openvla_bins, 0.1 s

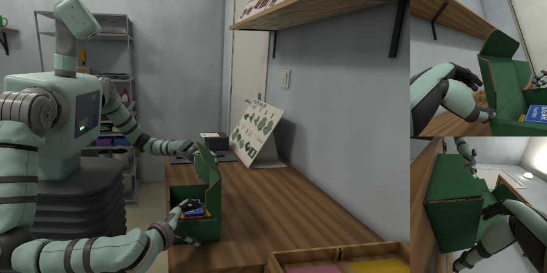R -22 229 726, 75 38 55, -6 -79 62, 81, tips 12 -10 103, 18 90 104, 3 90 105. L 3 115 948, 12 72 -69, -66 58 49, 46, tips 13 -10 104, 18 -69 105, 4 -69 105. Camera 1276, 2 -96 -27

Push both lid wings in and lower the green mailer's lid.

128 129 129 121 123 132 255 128 128 128 128 128 128 128 128 128 128 125 132 128 128 128 148 128 128 128 128 128 128 128 128 128
